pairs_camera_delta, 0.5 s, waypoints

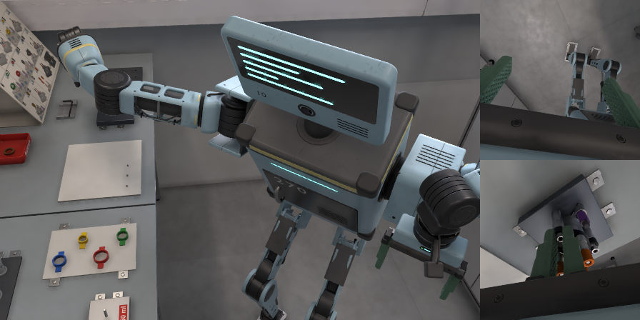R -477 -218 1530, 18 71 68, 20 -70 68, 9. L 318 215 838, -3 75 66, -85 -37 38, 110. Base. Camera 951, 3 -75 -66

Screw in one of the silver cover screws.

R: position x=+0 y=+1 z=-1 rotation rx=-5.6 ry=-22.9 rz=-22.0 grip=+15 | L: position x=+0 y=+0 z=+0 | base forward=+0 left=+0 turn_left=+0.0
